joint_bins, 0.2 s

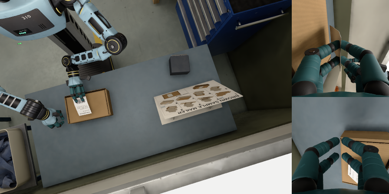R joints 66 17 -64 81 -128 96 60, 566 -60 172, 24 -2 -97, -97 10 -24, 3, tips 18 -9 131, 19 10 131, -19 10 131, -19 -10 131. L joints 69 34 -117 124 -24 -91 -70, 480 73 158, 97 -8 -23, 23 -2 97, 0, tips 18 4 130, 19 -5 130, -19 -6 128, -19 4 130. Torso joints 738. Base. Camera 685 408 1110, -12 4 -99, 28 96 0

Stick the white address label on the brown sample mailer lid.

128 128 129 128 129 127 127 0 128 130 129 128 127 128 128 126 128 128 129 128 128 127 129 127 129 128 127 0 128 128 128 128 127 128 128 128 127 128 128 128 128 128 128 128
